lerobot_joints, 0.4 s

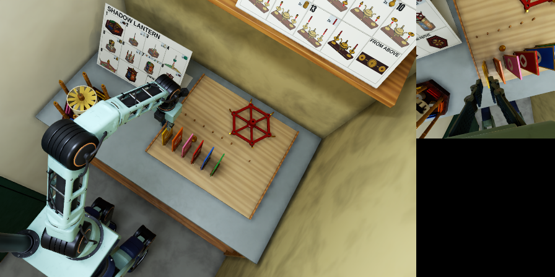R joints -14 28 -19 97 10 59 -8, 529 -5 195, -2 1 -100, -2 -100 0, 19. Torso joints 376. Base. Camera 156 -275 1321, 34 9 -93, 53 -84 12
{"j1.pos": -13.9, "j2.pos": 27.5, "j3.pos": -19.0, "j4.pos": 96.6, "j5.pos": 10.4, "j6.pos": 58.6, "j7.pos": -7.6, "grip.pos": 14, "t1.pos": 375.5, "forward.pos": 0.0, "left.pos": 0.0, "turn_left.pos": 0.0}

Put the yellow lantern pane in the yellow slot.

{"j1.pos": -13.2, "j2.pos": 28.2, "j3.pos": -18.6, "j4.pos": 97.3, "j5.pos": 10.4, "j6.pos": 56.7, "j7.pos": -9.7, "grip.pos": 14, "t1.pos": 375.5, "forward.pos": 0.0, "left.pos": -0.1, "turn_left.pos": 0.0}
